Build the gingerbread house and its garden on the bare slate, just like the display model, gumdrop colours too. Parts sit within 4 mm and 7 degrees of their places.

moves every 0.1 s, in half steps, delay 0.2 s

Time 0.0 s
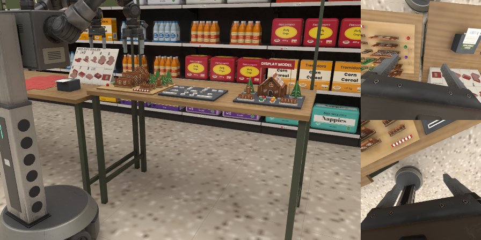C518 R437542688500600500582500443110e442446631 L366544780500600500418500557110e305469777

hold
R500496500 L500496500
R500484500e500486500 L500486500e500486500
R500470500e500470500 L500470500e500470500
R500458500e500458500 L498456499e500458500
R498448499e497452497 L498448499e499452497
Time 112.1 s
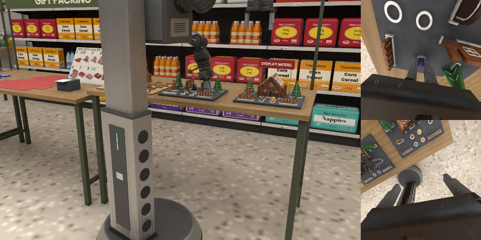C518 R592510635500600500576500435110e591414577 L544600699523597489543500590017e480504734

L497504501507500515500
L500504500511500523500e555482454
L500504500514500526500
L500504500513500524500
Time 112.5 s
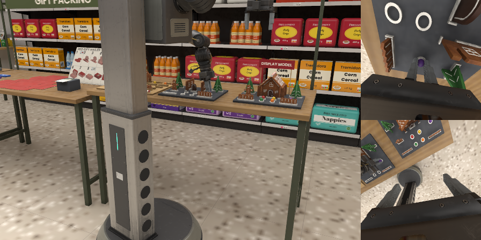C518 R592510635500600500576500435110e591414577 L543601699517598492543500590017e483504731

L498502499510500519500
L500502500507500511500
hold
hold
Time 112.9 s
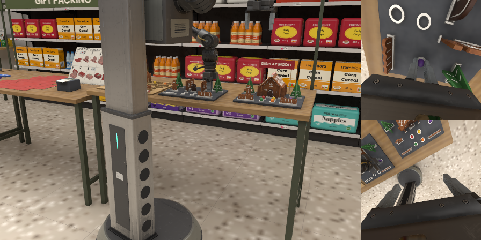C518 R593510635500600500576500435110e591414577 L543601699501600500543500590017e494501721

hold
hold
L497500501500500500515
L498500499500500500510
L500500500
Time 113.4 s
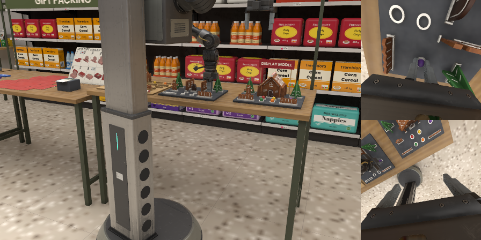C518 R592510635500600500576500435110e591414577 L543601699500600500543500590017e495501719

hold
L500500500
hold
hold
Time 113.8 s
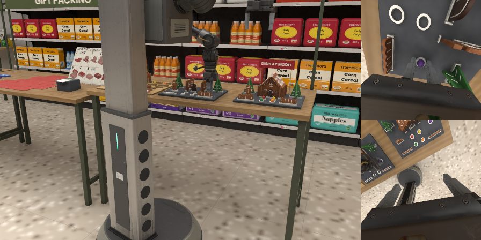C518 R592510635500600500576500435110e591414577 L543602699500600500543500590027e495501719

hold
L500484500500500500508
L499466502500502500500
L499438502500506500500
L493418502500512500500
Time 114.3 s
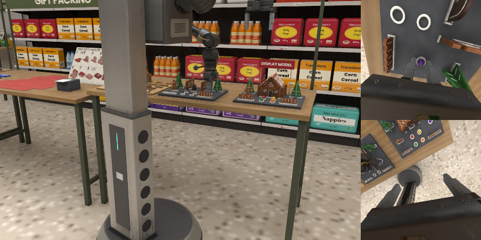C518 R592510635500600500576500435110e591414577 L543600699500600501543499590032e495501719

L479410518500520500500
L461420537499526502500e465432553
L442438558499530502500e449440564
L429458570499532502500e432452569
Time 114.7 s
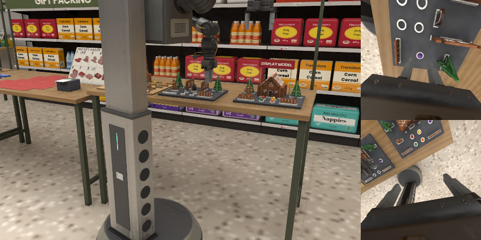C518 R593510635500600500576500435110e591414577 L541583701500600501552499585035e493490725

L422476578498532499500e425462570
L419488581500532500500e416474565
L419498581499530502500e417482557
L422500578499528502500
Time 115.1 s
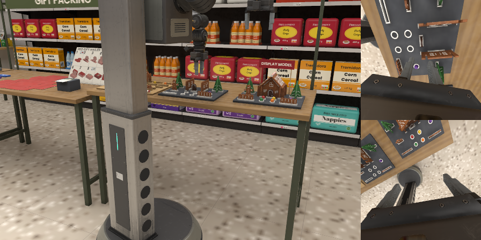C518 R592510635500600500576500435110e591414577 L526575715501600500570499571035e480479739

L422500578500528500500
L420498579500530500500
L418500578499530502500
L420502577500528500500
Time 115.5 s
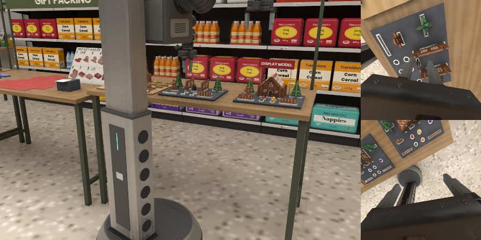C518 R593510635500600500576500435110e591414577 L510575732500600500584499555035e463476750

L422502578500528500500e419486523
L424500579500528500500e423482518
L422498580500528500500
L420500579500528500500
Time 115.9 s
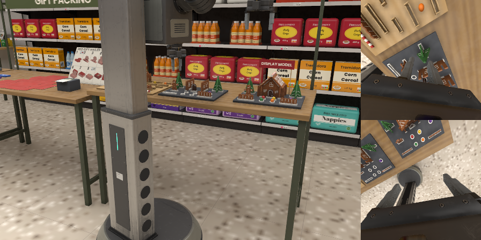C518 R592510635500600500576500435110e591414577 L493575748500600500593500536035e445474757

L416504578502530501500
L418504578502530501500e423504506
L418512576500530500500e431512502
L421522575500532500500e442516500
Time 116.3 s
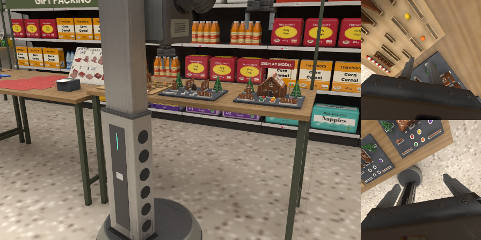C518 R592510635500600500576500435110e591414577 L477576765500600500599500516035e428472760

Re500498500 L429538570502532501500e453532500
L441552557502530501500e470544500
L461562537500524500500e492542499
L482562519500516500500
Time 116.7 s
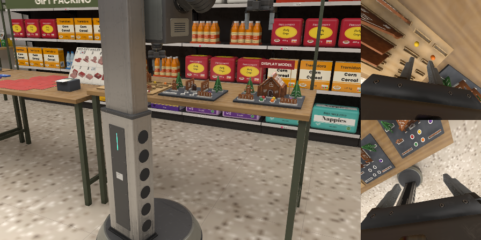C518 R592510635500600500576500435110e591414577 L461582780500600500600500493035e416476760

L495550507502510501500
L499530502502506501500
L500514500
hold
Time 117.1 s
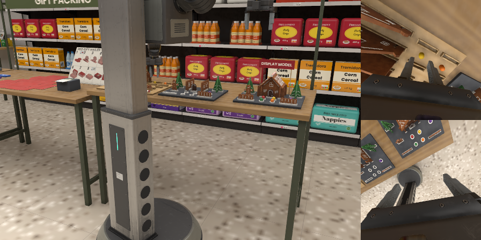C518 R592510635500600500576500435110e591414577 L457593784500600500598500482035e416484760

hold
hold
hold
L502510501
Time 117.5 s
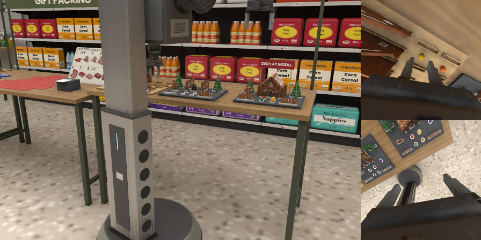C518 R592510635500600500576500435110e591414577 L457594784500600500598500482035e417485760

L502520501
L502528501
L502530501
L500528500
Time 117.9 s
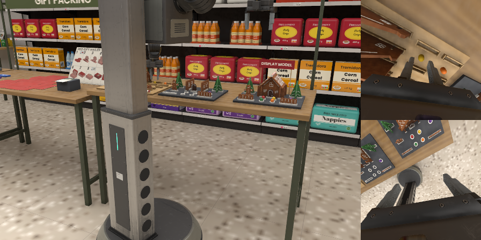C518 R592510635500600500576500435110e591414577 L458597784500600500598500482035e417486760

L500520500
L500512500
hold
hold
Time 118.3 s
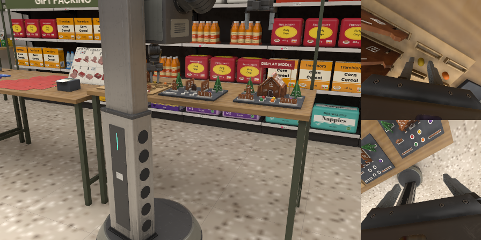C518 R592510635500600500576500435110e591414577 L458602784500600500598500482035e419490759

L498498499500500500477
hold
hold
L500500500
hold
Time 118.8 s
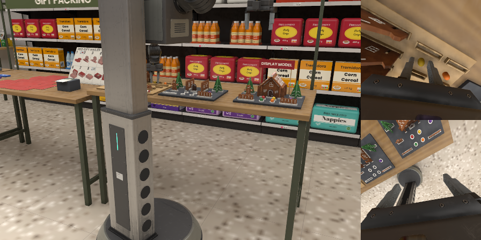C518 R592510635500600500576500435110e591414577 L458602784500600500598500482032e419490759

hold
L500500500500500500493
L500500500501500498504
hold
L500500500500500500500
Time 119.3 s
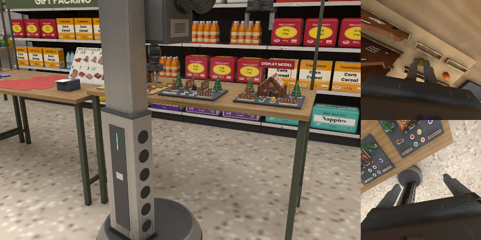C518 R592510635500600500576500435110e591414577 L458602784500600500598500482016e420490759

hold
hold
hold
hold
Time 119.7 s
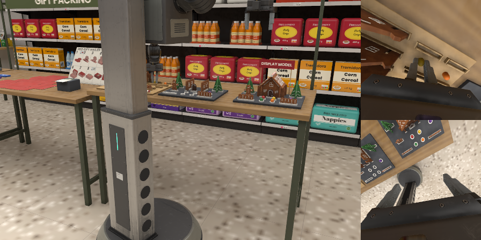C518 R592510635500600500576500435110e591414577 L458602784500600500598500482017e419490759

L500484500500498500500
L499466497498496499500
L502436494498490499500
L509418486496482499500
L525414467494472498500
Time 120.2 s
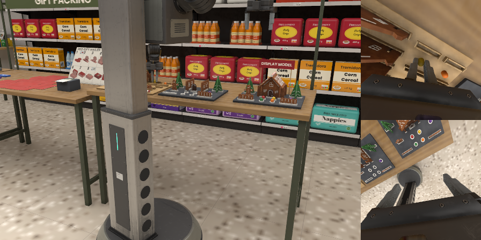C518 R592510635500600500576500435110e591414577 L458599784500600500599500483017e418488759

L544426444492466497500e495462502
L561442427492464497500e512470502
L574460416491464497500
L576478411491464497500
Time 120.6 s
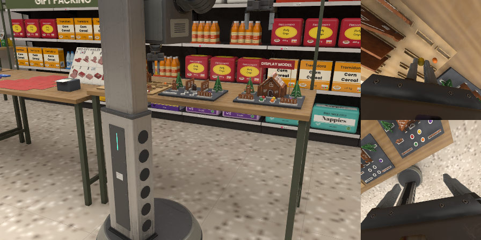C518 R592510635500600500576500435110e591414577 L462583778503600497600498501017e413479760

L574490408492466497500
L573492406492466497500
L571492405493466495500e549508499
L571494407493466495500
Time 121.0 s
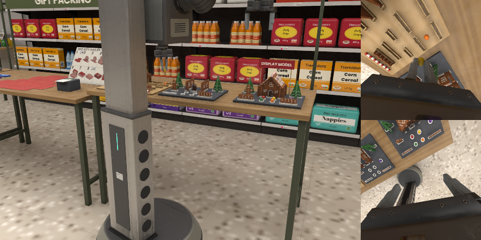C518 R592510635500600500576500435110e591414577 L478577760506600493596496526016e420479760

L574496410493466495500
L574500410492466497500
L576500411492466497500
L576500411493466495500e579518482
